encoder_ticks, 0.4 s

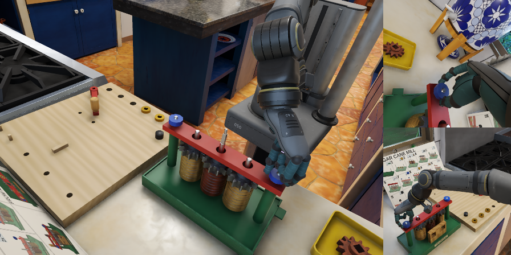R joints 1 16 20 90 23 48 -50, 503 205 160, 0 0 -100, 57 82 0, 9, tips 2 24 105, 24 53 106, 5 38 59. Torso joints 532. Base. Camera 846 267 471, -63 -48 -61, -67 74 11
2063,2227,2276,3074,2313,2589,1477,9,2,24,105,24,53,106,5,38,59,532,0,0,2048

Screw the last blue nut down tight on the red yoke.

2063,2227,2276,3075,2312,2588,1478,0,15,33,102,15,43,102,5,38,59,532,0,0,2048
